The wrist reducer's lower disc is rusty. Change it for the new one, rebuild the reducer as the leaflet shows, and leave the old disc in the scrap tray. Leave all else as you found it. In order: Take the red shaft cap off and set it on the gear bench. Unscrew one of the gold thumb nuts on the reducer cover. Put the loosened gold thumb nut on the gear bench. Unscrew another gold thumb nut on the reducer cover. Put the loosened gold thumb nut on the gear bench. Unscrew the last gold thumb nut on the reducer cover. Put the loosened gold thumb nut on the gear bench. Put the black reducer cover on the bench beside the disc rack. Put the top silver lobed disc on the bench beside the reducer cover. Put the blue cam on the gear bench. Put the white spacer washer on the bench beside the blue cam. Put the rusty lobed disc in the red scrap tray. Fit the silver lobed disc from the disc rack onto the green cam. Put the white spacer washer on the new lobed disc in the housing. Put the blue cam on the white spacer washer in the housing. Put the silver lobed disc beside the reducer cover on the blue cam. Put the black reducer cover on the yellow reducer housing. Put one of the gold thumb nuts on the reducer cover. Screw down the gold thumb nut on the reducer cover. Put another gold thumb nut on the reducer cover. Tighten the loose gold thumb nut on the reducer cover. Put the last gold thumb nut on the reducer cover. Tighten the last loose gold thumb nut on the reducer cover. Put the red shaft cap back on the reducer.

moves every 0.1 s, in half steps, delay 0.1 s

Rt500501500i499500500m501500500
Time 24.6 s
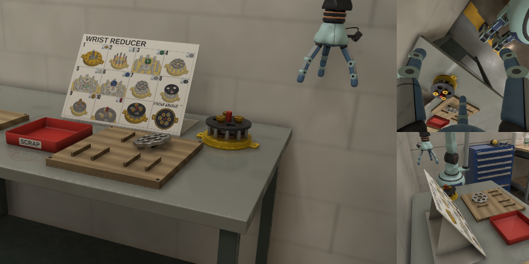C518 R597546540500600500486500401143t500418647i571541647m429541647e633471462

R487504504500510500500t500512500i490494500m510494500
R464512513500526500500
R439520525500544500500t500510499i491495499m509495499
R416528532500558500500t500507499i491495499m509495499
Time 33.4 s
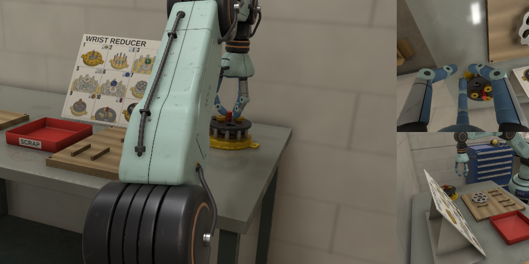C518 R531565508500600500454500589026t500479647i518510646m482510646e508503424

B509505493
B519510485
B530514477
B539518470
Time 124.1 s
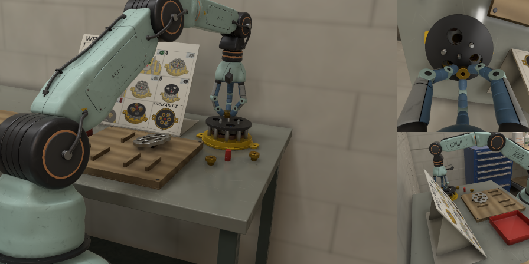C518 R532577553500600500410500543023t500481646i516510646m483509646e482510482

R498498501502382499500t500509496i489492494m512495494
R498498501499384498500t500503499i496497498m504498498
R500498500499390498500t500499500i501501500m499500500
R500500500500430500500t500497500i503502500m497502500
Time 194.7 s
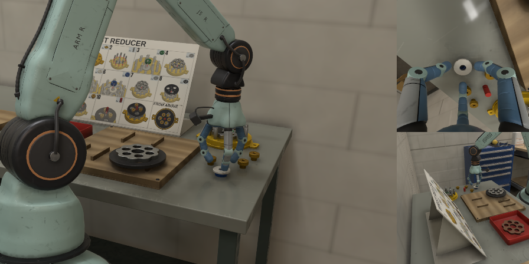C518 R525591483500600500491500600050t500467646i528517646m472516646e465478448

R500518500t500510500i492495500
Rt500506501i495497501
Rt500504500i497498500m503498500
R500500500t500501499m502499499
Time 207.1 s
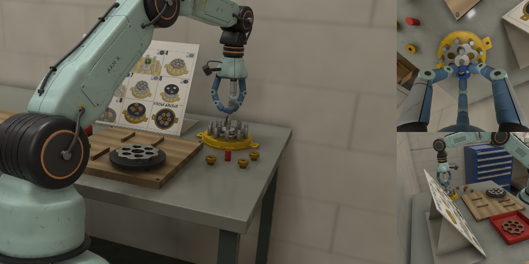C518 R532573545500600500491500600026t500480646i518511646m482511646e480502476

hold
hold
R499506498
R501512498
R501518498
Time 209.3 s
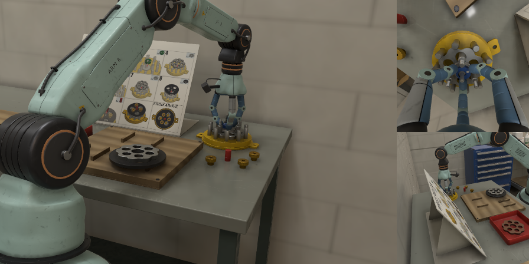C518 R532585545501600501490499599026t500480646i519510646m482511646e480504477

hold
R500500500
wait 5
Rt500507497i491495496m509495496
Rt500503499i496498498m504498498
Rt500499500i501500500m499500500
Rt500497500i502501500m498501500
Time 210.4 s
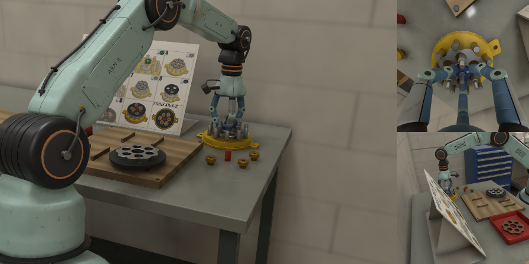C518 R532585545501600501490499599027t500480646i519511646m482511646e480504477

Rt500496500i504502500m496502500
Rt500496500m496502500
Ri502501500
Rt500498500
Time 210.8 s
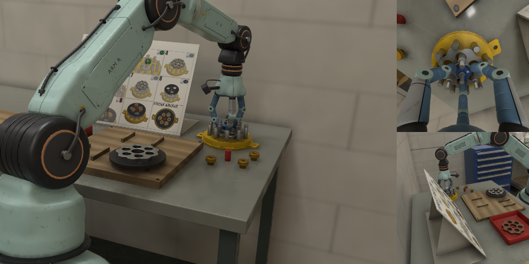C518 R532585545501600501490499599035t500476646i523513646m478513646e480504477

Rt500498500i501501500
Rt500498500m499500500
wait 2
R500474500
R499450498t500497500i503502500m497502500
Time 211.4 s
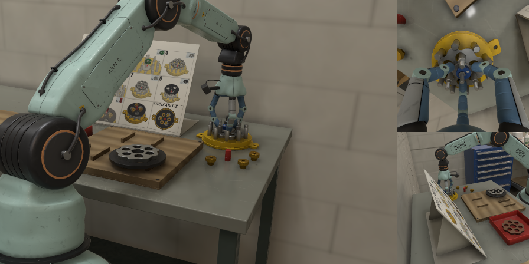C518 R532583545501600501490499599039t500473646i524514646m477513646e480503477

R494440494
R487446485
R469466466500498500500
R449490444
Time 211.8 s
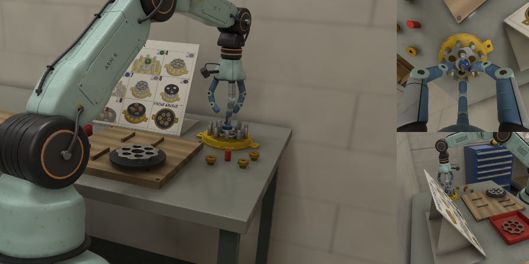C518 R527572540501600501489499599045t500470646i527515646m474515646e476496472

R433502431500496500500
R425506420
R425508419498496501500
R422508417499496502500
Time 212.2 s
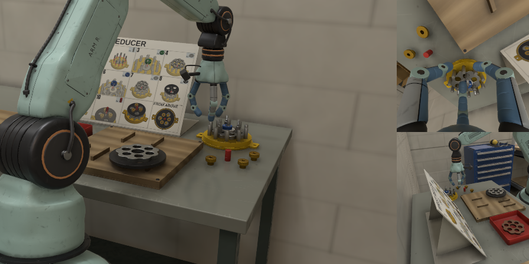C518 R513574525501600501487499599045t500470646i527515646m474515646e463482459

R425508420499496502500
R425510420498496501500
R425510419498496501500
R424508417498496501500
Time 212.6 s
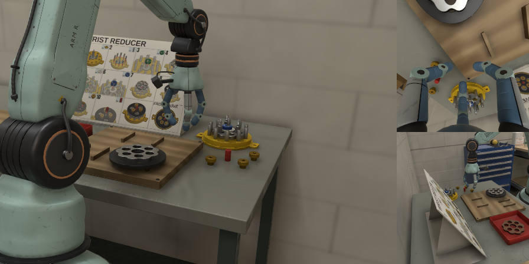C518 R496576507501600502484499599045t500470646i527515646m474515646e450473444

R425508420499496502500
R426508422497496503500
R434508428
R444506440498498501500
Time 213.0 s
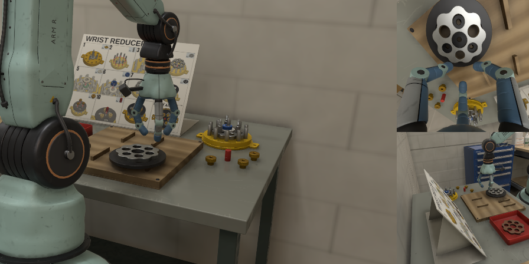C518 R480578490501600501481499598045t500470646i527515646m474515646e440469428

R460504458
R475502472499498502500
R488502487
hold
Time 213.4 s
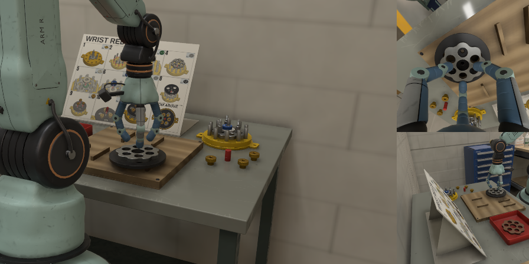C518 R474579483500600501480499598045t500470646i527515646m474515646e436469421

hold
hold
R500516500
R500530500
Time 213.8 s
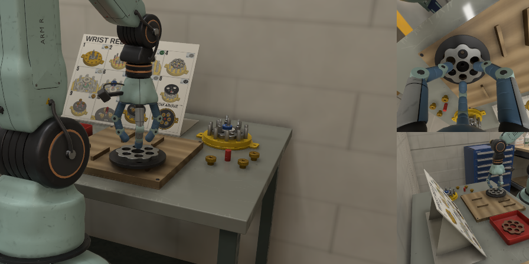C518 R474581483500600500480499598045t500470646i527515646m474515646e437469422

R501532502
R500528500t500504500i496498500m504498500
R499516498
R500506500499500498500t500504500
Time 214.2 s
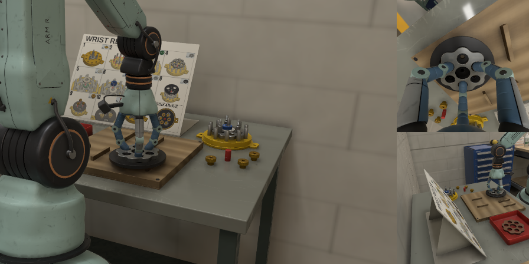C518 R474586483500600500480500598040t500473646i524514646m476514646e439469425

Rt500499500i496498500m499500500
Rt500501500i500499500m501499500
Rt500509497i489494496m512493496
Rt500517493i481489490m521488490
R500498500t500517493i479488489m521488489
R503482503i480489490
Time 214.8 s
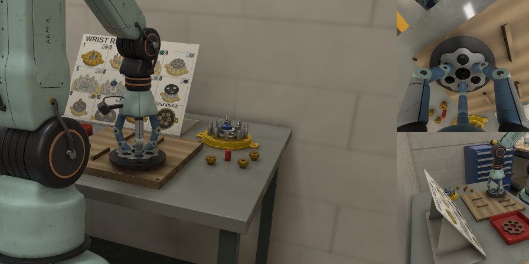C518 R474586483500600500480500598036t500475646i522513646m477513646e439469425

R510464512t500517493i479488489m521488489
R525464528500502500500t500519491i477487487m524486487
R541472546t500521490i474485485m526485485
R554482559500504500500t500522489i473485483m528484483
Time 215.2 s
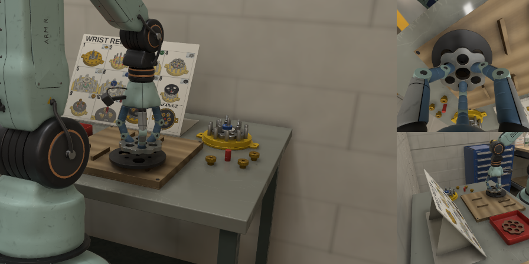C518 R478580488500600500481500598035t500475646i522512646m478513646e440469428

R559488563
R562490567500502500500
R562490567502504499500
R562490567502504499500
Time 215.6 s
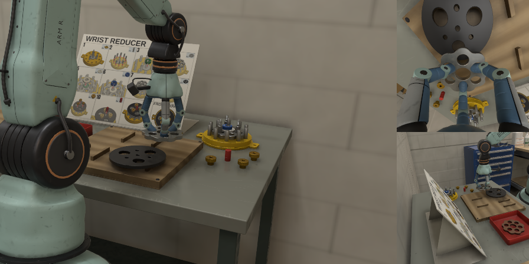C518 R491578502500600499483500599035t500475646i521513646m478513646e449473442

R562488567
R562488567502504499500
R560490565
R562490567501504498500
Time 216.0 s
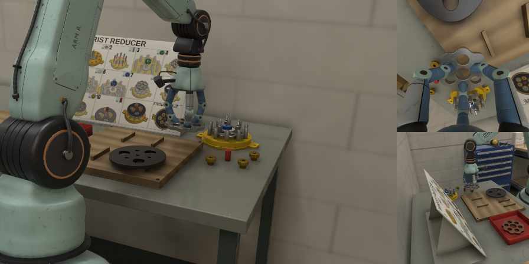C518 R505575516499600500486500599035t500475646i521513646m478513646e459479454

R562490567
R562490567500504500500
R562488567
R560488567502502499500
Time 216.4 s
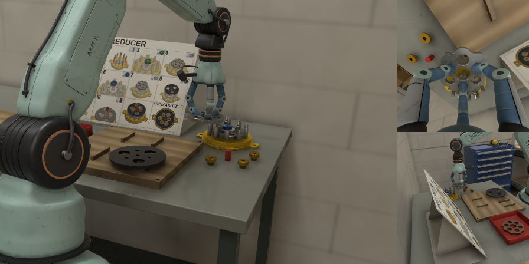C518 R520573533499600499489501599035t500475646i521513646m478513646e469489466

R557490562501502498500
R549496550501504498500
R537502539
R522510523
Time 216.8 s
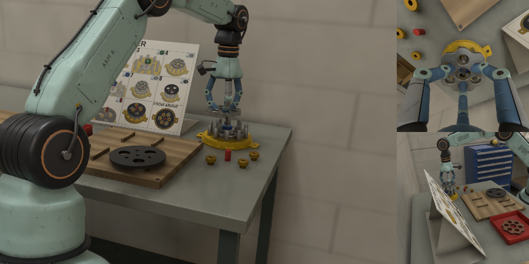C518 R530572543500600499490501600035t500475645i521513646m478513646e479500475

R509516510502500499500
R503512503
hold
hold
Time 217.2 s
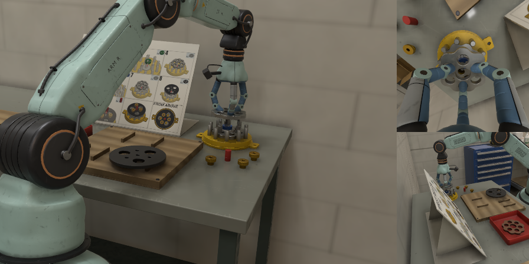C518 R532575545500600500491500600035t500475645i521513646m478513646e480503476

hold
R498502499
R498508499
R498516501
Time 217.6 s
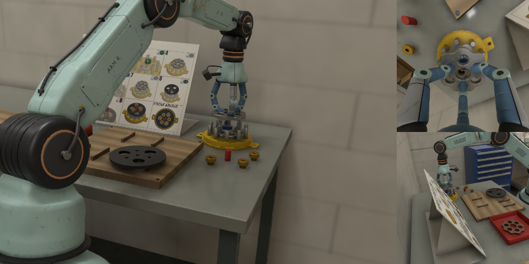C518 R532577545500600500491500600035t500475645i521513646m478513646e480502476

R498522501
R500518500
R500512500
hold
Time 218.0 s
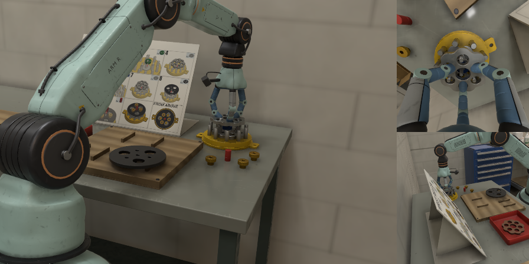C518 R532581545500600500491500600035t500475645i521513646m478513646e480503477

hold
hold
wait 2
R499500498
R499504498
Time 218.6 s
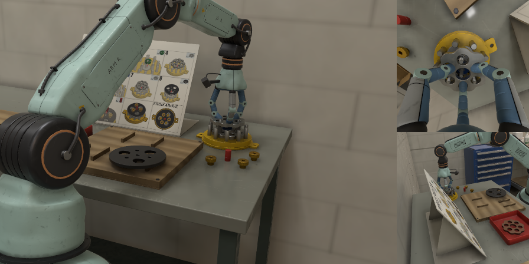C518 R532581545500600500491500600035t500475645i521513646m478513646e480503477

R499506498
R500508500
R500508500
R500508500
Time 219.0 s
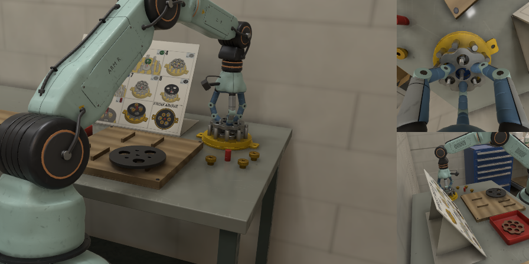C518 R532583545500600500491500600035t500475645i521513646m478513646e480503477

R500508500
R500508500
R500506500
R499506498
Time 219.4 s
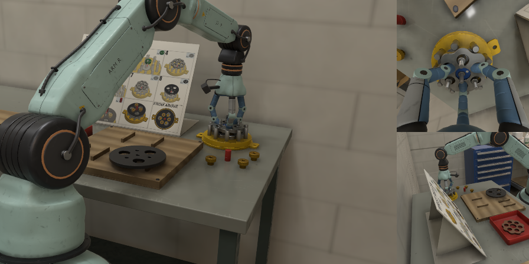C518 R532586545500600500491500600035t500475645i521513646m478513646e480504478

hold
hold
R500502500
hold
R500498500
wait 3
R500500500t500518492i477487487m525486486
Rt500508497i490494496m511494495
Rt500499500i501500500m499500500
Rt500497500i502501500m498501500
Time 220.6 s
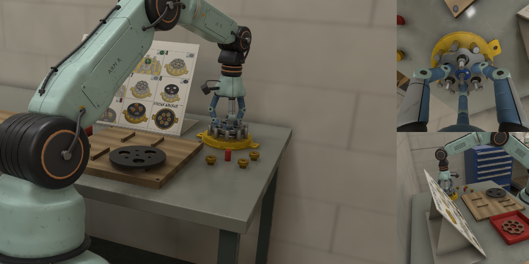C518 R532586545500600500491500600037t500474646i522513646m477514646e480504478

hold
hold
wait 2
R500480500
R500458500
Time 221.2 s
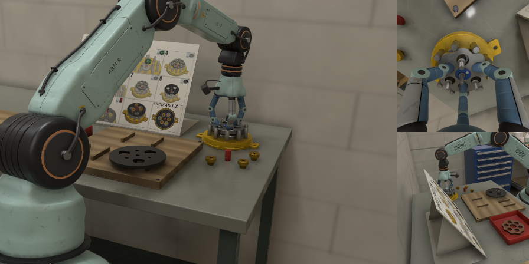C518 R532585545500600500491500600041t500472646i524514646m475515646e480504477

R497442497i501501500m499500500
R493442492t500494500i505503500m495503500
R481458479t500494501i506503501
R465482463500498500500t500494501
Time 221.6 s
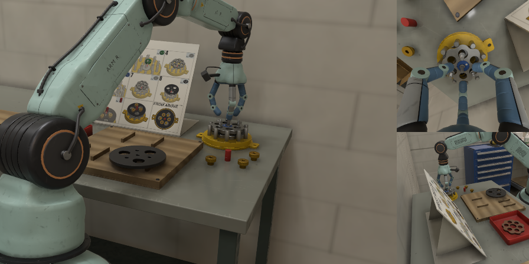C518 R531574544500600501491499600046t500469646i526516646m473516646e477499474

R447498443500496500500
R435506430500496500500m499500500
R431510425498496501500
R431510427498496501500
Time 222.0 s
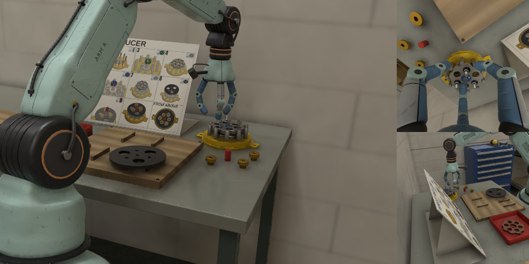C518 R518574531501600501488499599053t500465647i530517647m470517646e466485463

R431510425
R431510425499496502500
R431512425499496502500
R431512425498496501500
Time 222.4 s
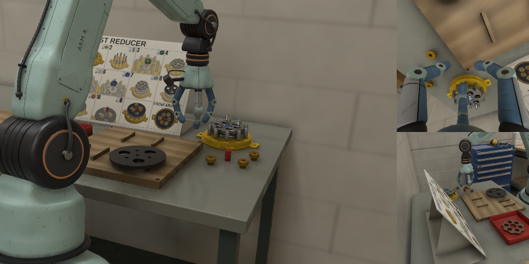C518 R503576515500600501485499599053t500465647i530517647m470517646e455476449

R431510425498496501500
R431510425498496501500
R433510426498496501500
R434510428499496502500
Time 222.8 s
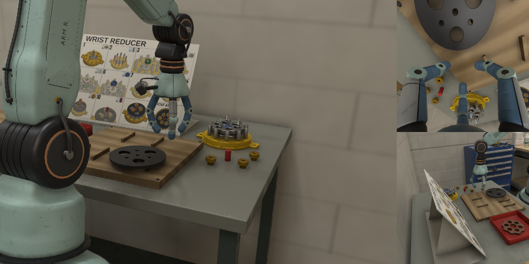C518 R488579498501600501482499598053t500465647i530517647m470517646e444471435

R443510436
R453508448498498501500
R466506464
R478504477
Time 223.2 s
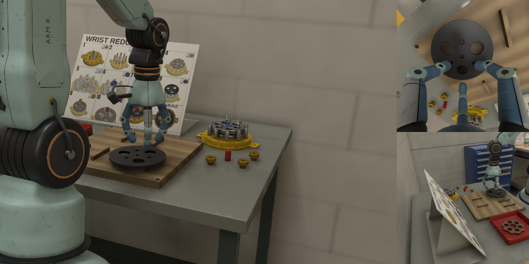C518 R476581485501600501480499598053t500465647i530517647m470517646e438469424

R490502488
R497500497
hold
hold
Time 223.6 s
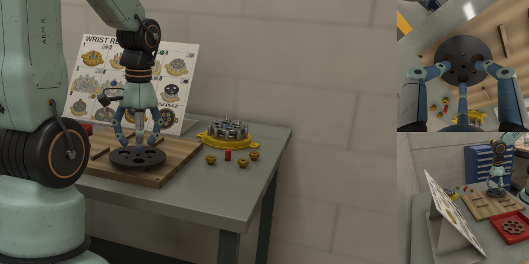C518 R474581483500600500481500598053t500465647i530517647m470517646e437469422

hold
R500516500
R499532502
R499534502
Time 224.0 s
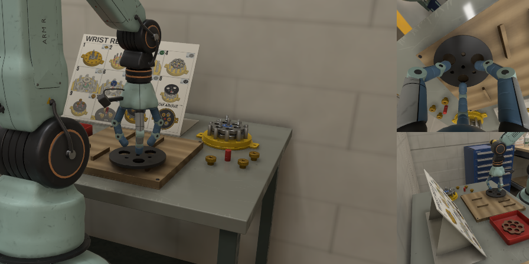C518 R474585483500600500480500598053t500465647i530517647m470517646e439469425

R500528500t500506500i495497500m504498500
R499516498t500502499i497498499m502499499
R500508500t500511497i486492495m513492496
Rt500504500i496498500m503498501
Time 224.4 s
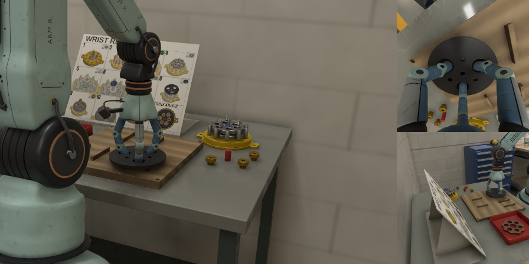C518 R474589483500600500481500598047t500469646i526515646m473516646e440469427

Ri502501501m498501501
Rt500506498i490495497m509496497
Rt500516493i477487488m522488489
Rt500524488i468482480m531483482
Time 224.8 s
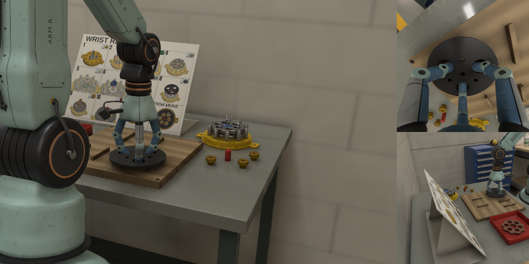C518 R474589483500600500481500598040t500472646i524514646m476514645e440469427

Rm529484483
R501488502
R503468503
R515460514i470482481
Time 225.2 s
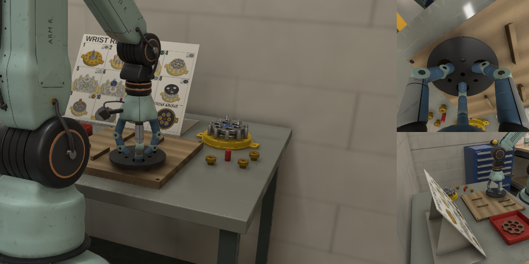C518 R474587484500600500480500598037t500474645i523514645m477513645e439469426

R531464534500502500500m528485484
R547474552
R559484561500504500500
R562488565
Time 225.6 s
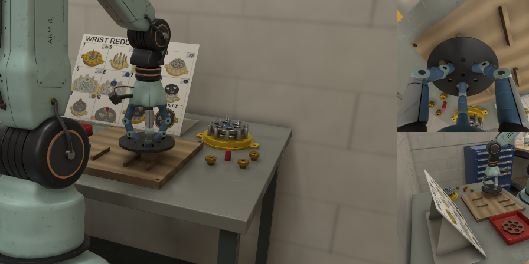C518 R484580494500600500482500598037t500474645i523513645m477513645e443470433

R563488569500504500500
R562488567
R563488569501502498500
R563488569501504498500m529486484
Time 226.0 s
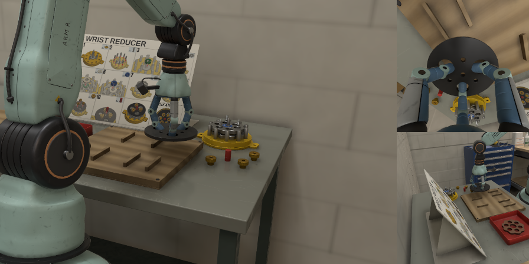C518 R498578508500600500484500599037t500474645i523513645m477513645e452475447

R565488568502504499500
R565488568
R562486567502502499500
R562486567502504499500
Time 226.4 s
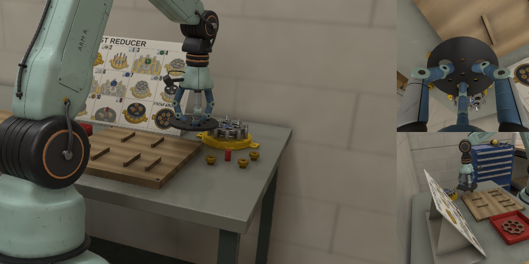C518 R512575523500600500487500599037t500474645i523513645m477513645e463482459

R562488567502504499500
R562490567501504498500
R560488565
R553492557502502499500
